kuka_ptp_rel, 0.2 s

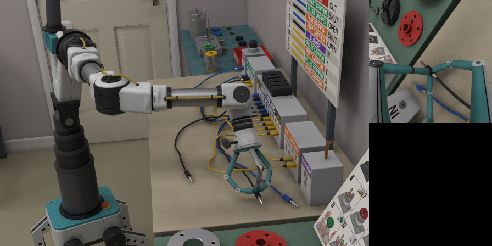R joints 90 95 -86 72 -123 81 81, 367 -871 23, -10 -56 -82, 15 81 -57, 10, tips 0 -9 164, 12 4 166, -12 4 166. Torso joints 250. Base. Camera -253 -1905 877, 33 83 -45, 91 -40 -6

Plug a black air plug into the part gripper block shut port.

GRIP(0.0)
